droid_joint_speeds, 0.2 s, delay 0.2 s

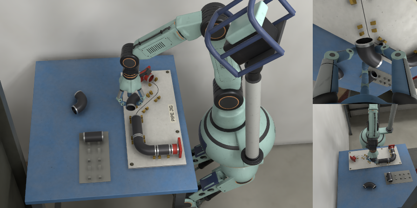R joints 8 -1 120 2 50 -100, 352 -51 954, 1 0 -100, -2 100 0, 43, tips 0 -27 145, 30 17 147, -23 14 146. Torso joints 187. Camera 437 1238 2453, -10 -64 -76, -99 11 4

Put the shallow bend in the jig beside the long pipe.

[-0.01, -0.02, 0.04, 0.00, -0.03, 0.01, 0.80, 0.000, -0.005, 0.000, -0.006, 0.002, -0.005, 0.000, 0.000, 0.000, 0.000]
